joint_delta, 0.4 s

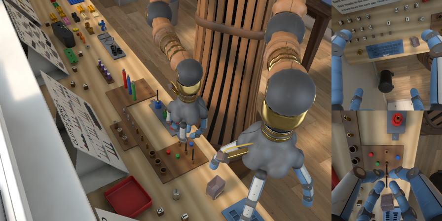R joints -5 24 -36 81 14 -101 -59, 610 73 129, 0 0 -100, -19 98 0, 22, tips 0 -21 179, 21 0 179, 0 21 179, -21 0 179. L joints 7 51 3 62 -2 -113 80, 849 359 360, 0 0 -100, 0 -100 0, 195, tips 0 110 179, 110 0 179, 0 -110 179, -110 0 179. Torso joints 511. Camera 1302 361 1020, -61 -33 -72, -45 89 -2

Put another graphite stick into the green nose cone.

R498496499479497527497501t500501499i500500500m500500500r500500500 L500501500499500501500500
